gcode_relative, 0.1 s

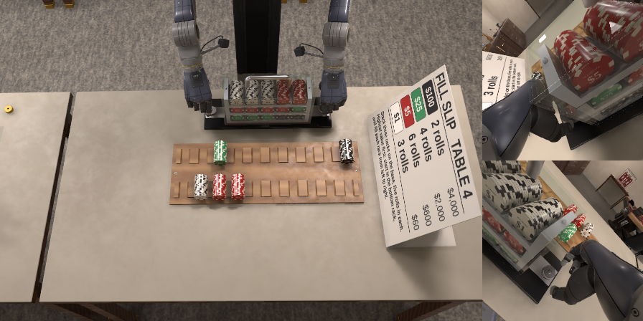R 275 -159 58, 0 0 -100, 97 24 0, 28, tips 15 17 125, 15 76 125, 6 44 75, -10 40 66, -21 39 60. L 272 207 35, 0 0 -100, -100 0 0, 15, tips 17 -26 124, 15 -67 125, 7 -44 69, -10 -42 62, -22 -40 56. Base. Camera 1061 -5 1303, -43 -3 -90, -1 100 -3

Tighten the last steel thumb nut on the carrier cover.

T1 G91 G1 X0.0 Y0.0 Z0.0 A0.0 B0.0 C0.0 S27.7
T2 G91 G1 X0.0 Y0.0 Z0.0 A0.0 B0.0 C0.0 S0.0
T2 M100 (thumb) -2.5 -0.6 0.6
T2 M100 (index) 1.2 0.5 -0.5
